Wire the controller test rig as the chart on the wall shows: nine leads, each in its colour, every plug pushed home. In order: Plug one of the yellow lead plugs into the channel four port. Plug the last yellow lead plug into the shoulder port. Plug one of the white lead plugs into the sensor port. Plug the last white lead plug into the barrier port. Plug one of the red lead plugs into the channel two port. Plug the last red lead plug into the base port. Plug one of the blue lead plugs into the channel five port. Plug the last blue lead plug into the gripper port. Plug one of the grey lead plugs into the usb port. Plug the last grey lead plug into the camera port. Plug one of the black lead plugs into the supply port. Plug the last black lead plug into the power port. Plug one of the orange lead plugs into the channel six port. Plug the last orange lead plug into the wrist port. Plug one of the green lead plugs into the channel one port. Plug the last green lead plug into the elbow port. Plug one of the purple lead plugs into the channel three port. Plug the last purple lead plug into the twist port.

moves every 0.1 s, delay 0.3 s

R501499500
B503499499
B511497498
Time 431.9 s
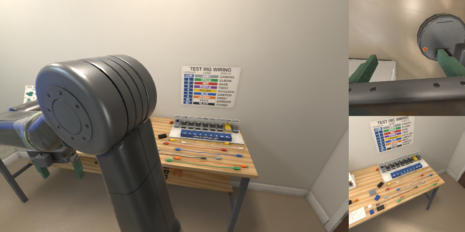C528 R407610340500600500600500497110e480521292 E502527

R502500501 B521494495
B532490492
B542487490
B550485489
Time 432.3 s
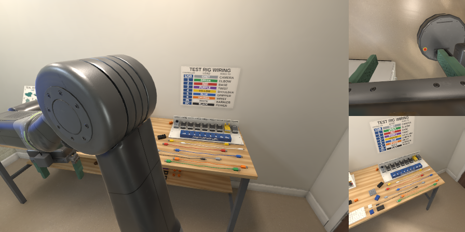C527 R407610341500600501600500497110e480521292 E502527

B556483487
B561481486
B563480485
B564480485
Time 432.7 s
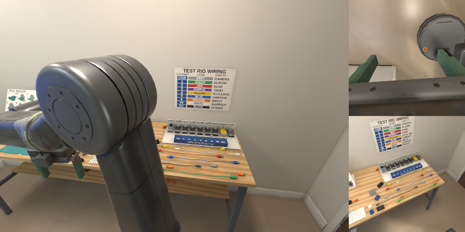C527 R407610340500600500600500497110e480521292 E502527

B563480485
B561481486
B556483487
B550485489
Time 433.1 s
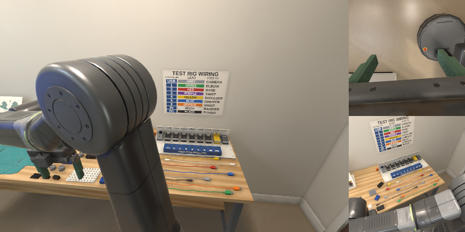C528 R407610340500600500600500497110e479521288 E502527

B542487490
B532490492
B522493495
B511497498
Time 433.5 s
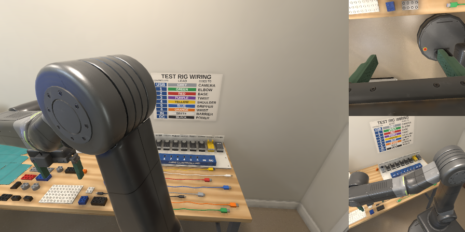C528 R407610340500600500600500497110e480522291 E502527

hold
hold
hold
hold
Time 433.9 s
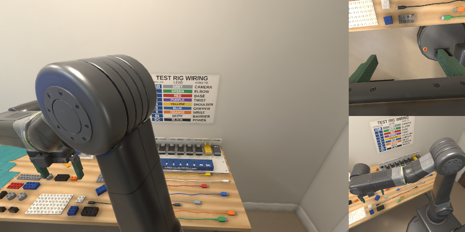C528 R407610340500600500600500497110e480521291 E502527

R501499500
R501494500e500495500
R501486500e500487500
R502479500e501480500
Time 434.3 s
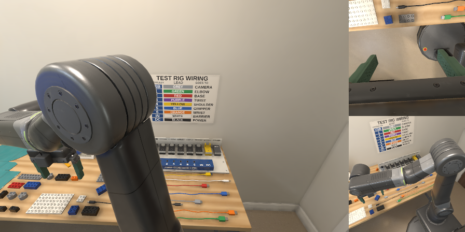C528 R407610340500600500600500497110e480521292 E502527

R502474500e501478499
R501473500e501478499
R501476500e500479500
R501479500e500479500
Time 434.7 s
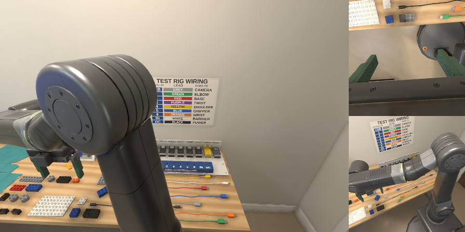C528 R407609340500600500600500497110e480523292 E502527

R501480500e500479500
R501483500e499479500
R501489500e498483501
hold
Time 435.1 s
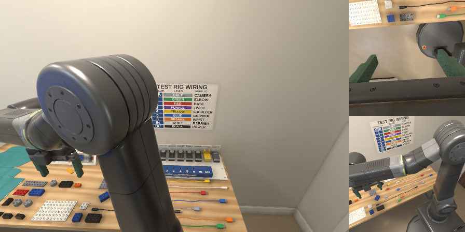C528 R407608340500600500600500497110e480522291 E502527

hold
hold
hold
hold
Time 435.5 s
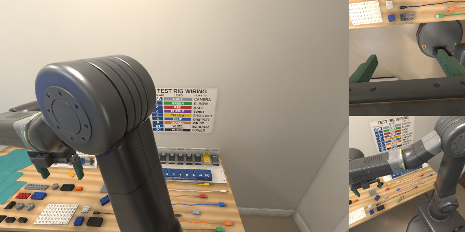C528 R407611340500600500600500497110e480522292 E502527

E494508
E477529
E457553
E446566
E454557
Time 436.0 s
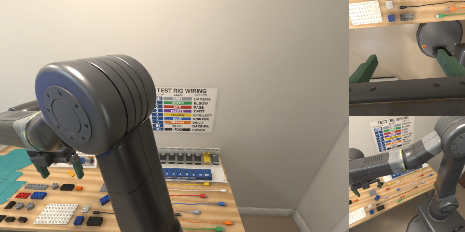C528 R406610340500600500600500497110e480521292 E501528

hold
hold
hold
hold
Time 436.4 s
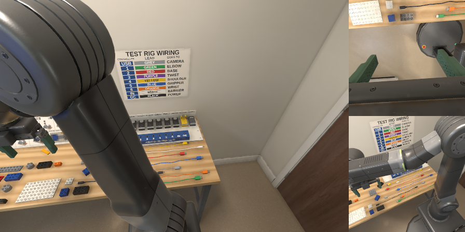C542 R385604319500600500598500518110e466515287 E490542

hold
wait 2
R507503512501502500460
R513506526502504500460
R518510540503506500460
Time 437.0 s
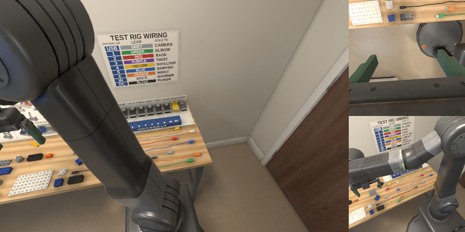C544 R382603316500600500598500520110e465514286 E488544

R522513549503508499500
R526517553504509499460
R529519553505509500460
R530522550505508500460
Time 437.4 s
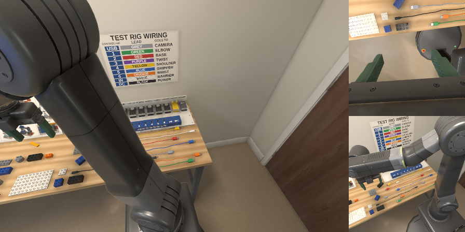C544 R388606329501600503599499514077e465514288 E488544

R530524547504508500462
R532527544504508499500
R535530542504508499500
R536532540505507500500
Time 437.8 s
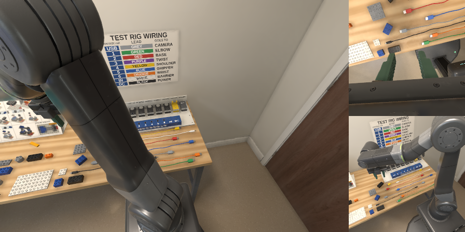C544 R399615351502600508600498501031e464515294 E488544

R537534538505507500500
R538536535504507500500
R538537532504507501500
R538537531504507501500
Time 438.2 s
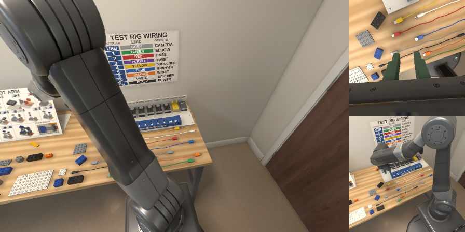C544 R414629368504599513599498489025e461517302 E488544

R535535530504506500500
R527528523503505500500
R519519515503503500500
R510509507502502500500
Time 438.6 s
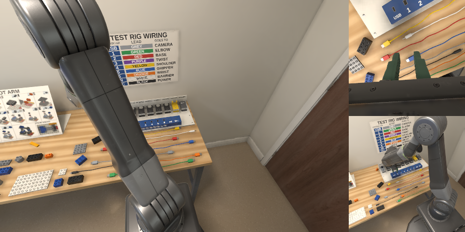C544 R430644382504598517598499479025e459521314 E488544

hold
hold
R501499499
R501499499
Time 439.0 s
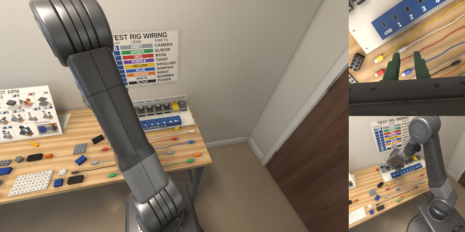C544 R436652388505598520597500475025e457524322 E488544

hold
R501499499
hold
R501499499
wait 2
R495500498498505505500
R489502498496510511500
R484504498492516517500
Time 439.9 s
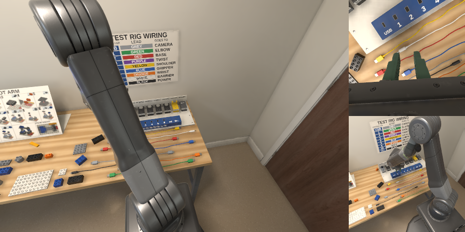C544 R436651388505598520597500475025e457524322 E488544

R482505497489520521500
R479505497487521522500
R477505497486521521500
R477504497484521520500
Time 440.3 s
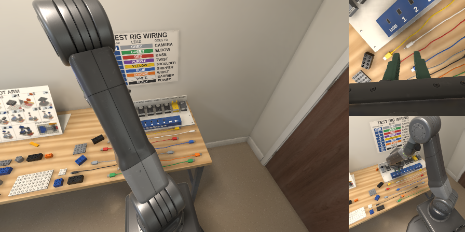C544 R432652388493599514591512461025e458524323 E488544

R477504496482521520500
R478505496480520519500
R478508496479519518500
R478514496478518518500
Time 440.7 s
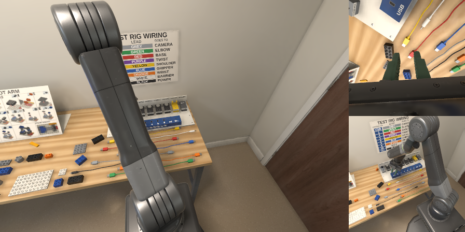C544 R421655386462593499565525428025e460528332 E488544

R479521496478516517500
R482534496481512513500
R486544496486508509500
R492541496492504505500
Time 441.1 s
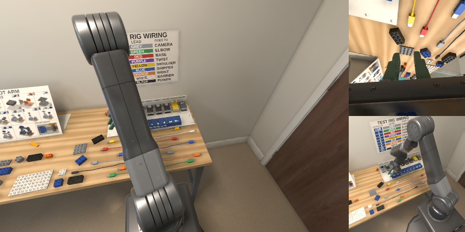C544 R411660385438577486536513408025e460537346 E488544

R498529499
R501514499
hold
hold
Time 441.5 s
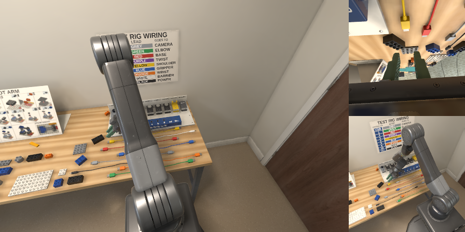C545 R406677384428567481526499403025e457552359 E488544

R503509499
R505518498
R505520499500499500500
R503516500
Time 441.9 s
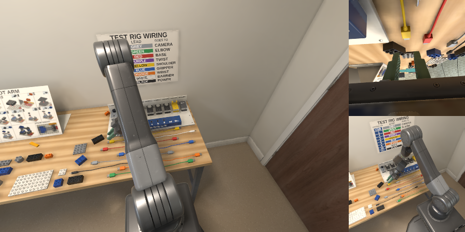C544 R406679384428567481526500403025e456552360 E488544

R501512500
R500508499
R500503499
hold
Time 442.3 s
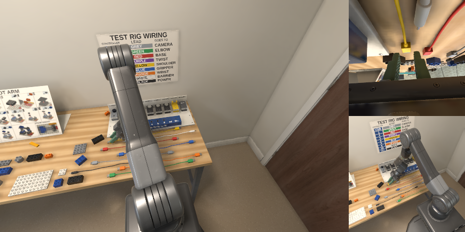C544 R408687384428567480527500404025e455560365 E488544

R501500499500500500475
hold
hold
hold
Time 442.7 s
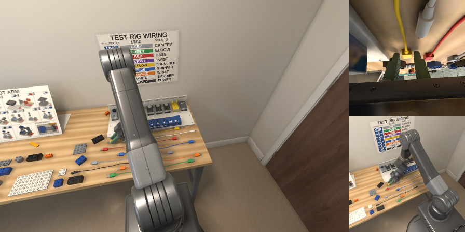C544 R408689384428567480526499404025e455560365 E488544

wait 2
R499486499
R500473500501500499500
R509462504502500493500
R520458509503500486500
